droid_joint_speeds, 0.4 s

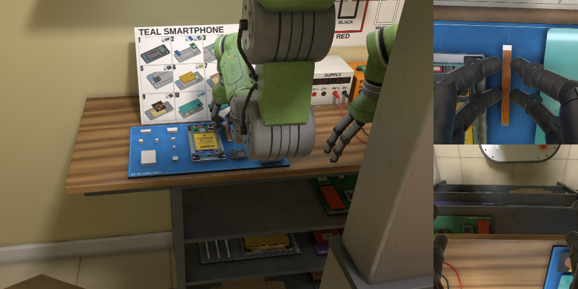R joints -37 -68 78 108 105 165 52, 237 -81 139, 0 0 -100, 0 100 0, 126, tips 18 -74 147, 18 74 147, -18 74 147, -18 -74 147. L joints -3 -6 58 50 37 -112 128, 568 171 41, 17 -1 -98, -4 -100 0, 7, tips 18 12 146, 18 -12 146, -18 -12 147, -18 12 146. Torso joints 715. Camera -478 404 691, 81 -16 -56, -18 -98 2

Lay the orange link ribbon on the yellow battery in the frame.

[0.00, 0.00, 0.00, 0.00, 0.00, 0.00, 0.00, 0.00, 0.000, 0.000, 0.000, 0.000, 0.000, 0.000, 0.000, 0.000, 0.000, 0.000, 0.000, 0.000, 0.00, 0.01, -0.03, -0.01, -0.03, 0.05, -0.02, 0.94, 0.000, 0.000, 0.000, 0.000, 0.000, 0.000, 0.000, 0.000, 0.000, 0.000, 0.000, 0.000, 0.000]
